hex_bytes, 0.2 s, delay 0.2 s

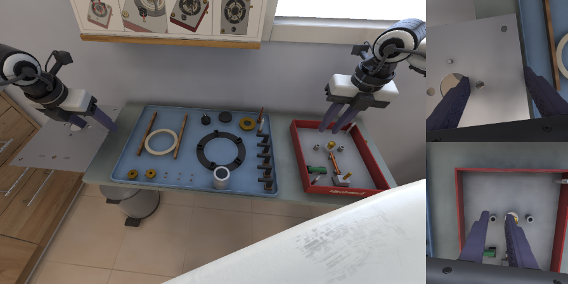R 345 415 379, 2 100 8, 98 0 -21, 26. L -351 426 395, 3 95 31, 100 0 -10, 81. Base. Head -20 52. Camera 516, 0 79 62, 100 0 0

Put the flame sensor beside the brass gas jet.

87C65480680C87A794CC8800800800800800800713800800800800800
